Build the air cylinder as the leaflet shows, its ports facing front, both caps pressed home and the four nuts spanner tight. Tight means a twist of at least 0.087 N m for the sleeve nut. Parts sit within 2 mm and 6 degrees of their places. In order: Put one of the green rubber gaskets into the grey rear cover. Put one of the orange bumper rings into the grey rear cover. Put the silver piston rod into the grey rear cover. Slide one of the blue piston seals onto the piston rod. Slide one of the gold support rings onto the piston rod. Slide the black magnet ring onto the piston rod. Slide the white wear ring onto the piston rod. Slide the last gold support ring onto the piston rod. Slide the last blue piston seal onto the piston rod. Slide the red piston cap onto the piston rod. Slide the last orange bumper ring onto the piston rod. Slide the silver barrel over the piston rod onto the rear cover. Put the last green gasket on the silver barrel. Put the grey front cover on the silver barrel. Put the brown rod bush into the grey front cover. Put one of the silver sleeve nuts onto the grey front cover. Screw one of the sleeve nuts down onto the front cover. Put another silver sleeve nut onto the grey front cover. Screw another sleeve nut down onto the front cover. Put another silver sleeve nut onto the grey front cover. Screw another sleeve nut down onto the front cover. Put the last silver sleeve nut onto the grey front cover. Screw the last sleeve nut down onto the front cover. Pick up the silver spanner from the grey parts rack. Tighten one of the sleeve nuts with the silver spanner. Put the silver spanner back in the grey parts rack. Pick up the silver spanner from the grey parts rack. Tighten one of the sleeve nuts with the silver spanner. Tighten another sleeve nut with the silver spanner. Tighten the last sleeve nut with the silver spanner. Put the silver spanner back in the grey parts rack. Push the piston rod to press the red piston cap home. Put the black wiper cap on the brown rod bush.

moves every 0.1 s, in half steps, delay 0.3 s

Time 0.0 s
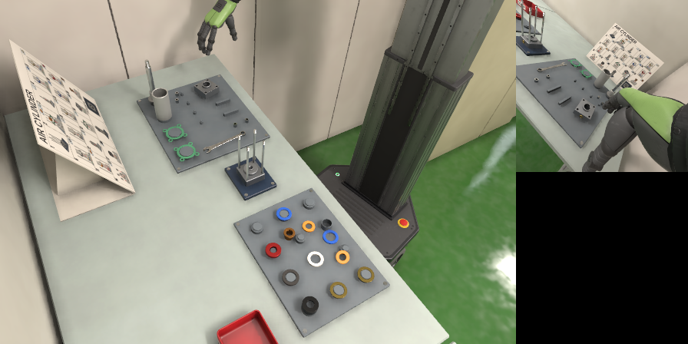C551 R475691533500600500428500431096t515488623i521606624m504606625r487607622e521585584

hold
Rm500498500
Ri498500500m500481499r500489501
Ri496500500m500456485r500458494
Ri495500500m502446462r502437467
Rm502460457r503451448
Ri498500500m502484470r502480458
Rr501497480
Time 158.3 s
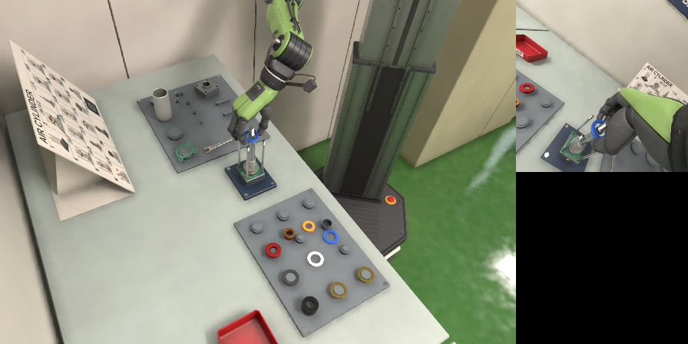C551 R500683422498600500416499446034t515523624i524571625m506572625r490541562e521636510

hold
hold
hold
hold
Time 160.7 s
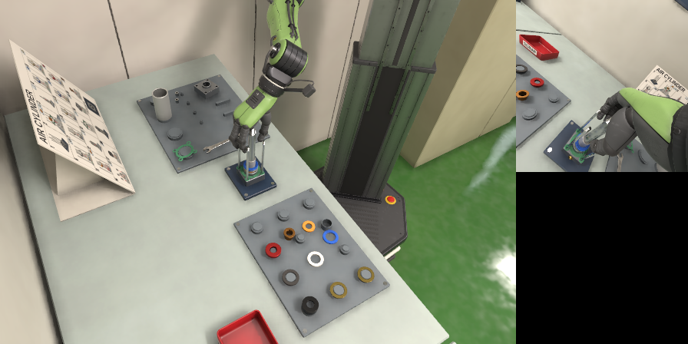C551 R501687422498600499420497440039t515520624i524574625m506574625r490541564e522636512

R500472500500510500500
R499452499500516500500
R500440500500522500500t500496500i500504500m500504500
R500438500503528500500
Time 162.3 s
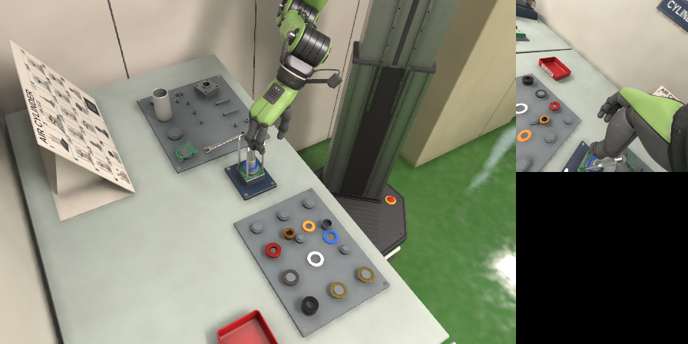C551 R513669402500600500428500431047t515516624i524578625m506578625r490541566e531643490

R543498431500472500500
R544500430499474499500
R544500430499474499500
R544500430500474500500
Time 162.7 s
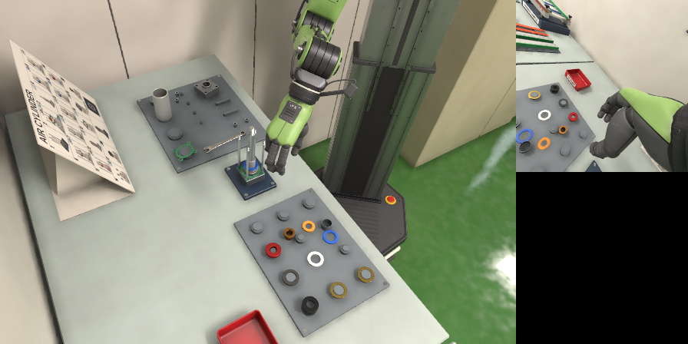C551 R520668389499600501442500418047t515516624i524578625m506578625r490541566e538645480

R544500430500476500500
R542500430499478499500
R542500430497478500500
R543500431497480500500
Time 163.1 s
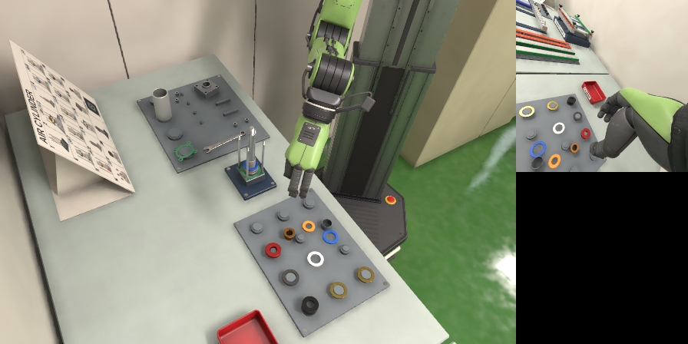C551 R529668375500600501458501409047t515516624i524578625m506578625r490541566e546644467

R543500431500480500500
R543500431500482500500
R545500432499482499500
R542502435499484499500
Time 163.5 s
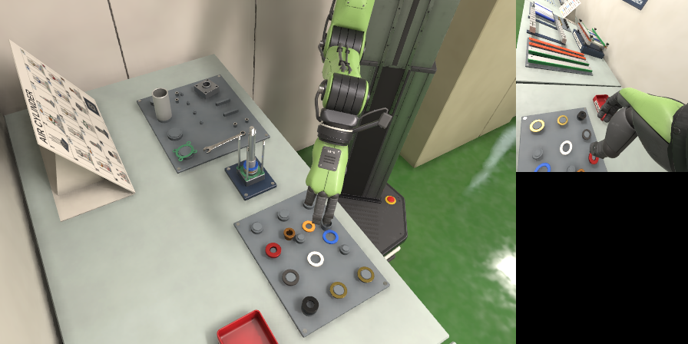C551 R539669358499600501475500403047t515516624i524578625m506578625r490541566e554639451

R538502440500486500500
R529502453500490500500
R521502468497492500500
R512502484
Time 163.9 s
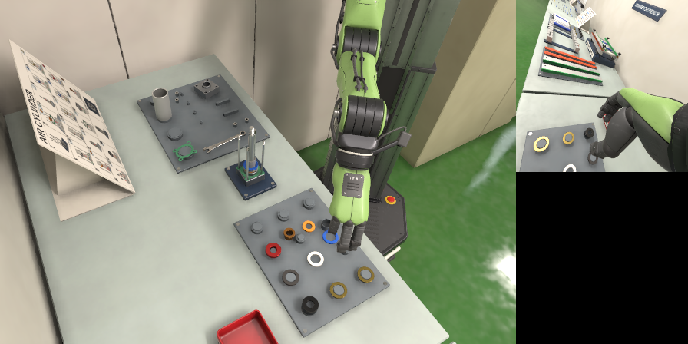C551 R547669345500600501486501401047t515516624i524578625m506578625r490541566e559631440

hold
R501500501500500500500
hold
hold
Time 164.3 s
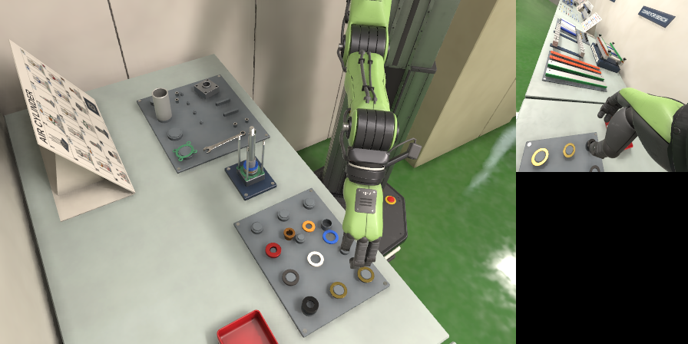C551 R550669340499600500490500401047t515516624i524578625m506578625r490541566e560628436

R500500500501502499500
R500500503
hold
hold
hold
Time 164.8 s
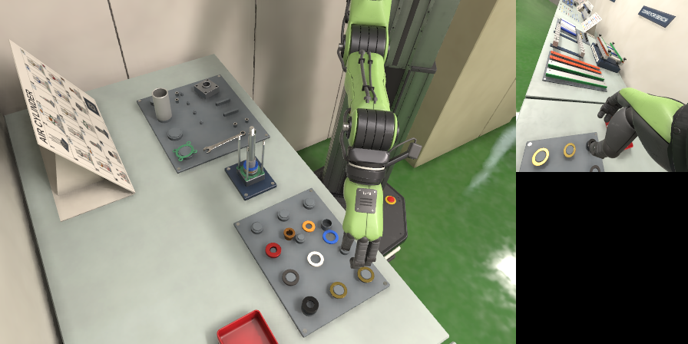C551 R550669340500600501489501401047t515516624i524578625m506578625r490541566e560628436

hold
R500504500
R500514500e500516500
R500528500e500532500
R500540500e500544500
